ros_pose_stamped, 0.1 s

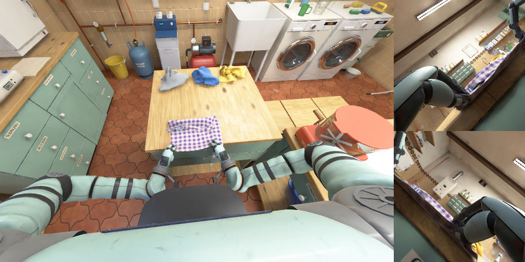R 375 -115 835, 77 23 -60, 57 17 80, 0, tips 14 37 102, 20 43 105, 4 41 103. L 374 70 835, 75 -28 -60, -56 20 -80, 0, tips 11 -35 105, 19 -42 105, 3 -40 106. Base. Head -6 54. Camera 96 -8 1422, 53 -6 -85, -10 -100 1
right_pose: {position: {x: 0.3752, y: -0.1153, z: 0.8352}, orientation: {x: 0.533, y: 0.716, z: 0.361, w: 0.268}}
right_gripper: {position: 0.0000}
right_thumb: {thumb_x: 0.0138, thumb_y: 0.0365, thumb_z: 0.1020}
right_index: {index_x: 0.0196, index_y: 0.0431, index_z: 0.1048}
right_middle: {middle_x: 0.0035, middle_y: 0.0412, middle_z: 0.1031}
left_pose: {position: {x: 0.3742, y: 0.0700, z: 0.8353}, orientation: {x: -0.514, y: 0.732, z: -0.369, w: 0.255}}
left_gripper: {position: 0.0000}
left_thumb: {thumb_x: 0.0107, thumb_y: -0.0346, thumb_z: 0.1055}
left_index: {index_x: 0.0187, index_y: -0.0415, index_z: 0.1054}
left_middle: {middle_x: 0.0030, middle_y: -0.0402, middle_z: 0.1065}
base: {forward: 0.0000, left: 0.0000, turn_left: 0.000}
head: {pan: -0.100, tilt: 0.949}

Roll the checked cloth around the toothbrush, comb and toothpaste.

right_pose: {position: {x: 0.3775, y: -0.1162, z: 0.8467}, orientation: {x: 0.558, y: 0.723, z: 0.323, w: 0.248}}
right_thumb: {thumb_x: 0.0154, thumb_y: 0.0498, thumb_z: 0.0955}
right_index: {index_x: 0.0168, index_y: 0.0306, index_z: 0.0989}
right_middle: {middle_x: 0.0038, middle_y: 0.0377, middle_z: 0.1013}
left_pose: {position: {x: 0.3774, y: 0.0702, z: 0.8497}, orientation: {x: -0.539, y: 0.740, z: -0.327, w: 0.236}}
left_thumb: {thumb_x: 0.0152, thumb_y: -0.0608, thumb_z: 0.0940}
left_index: {index_x: 0.0155, index_y: -0.0253, index_z: 0.0979}
left_middle: {middle_x: 0.0044, middle_y: -0.0303, middle_z: 0.1010}
base: {forward: -0.0002, left: 0.0000, turn_left: 0.000}
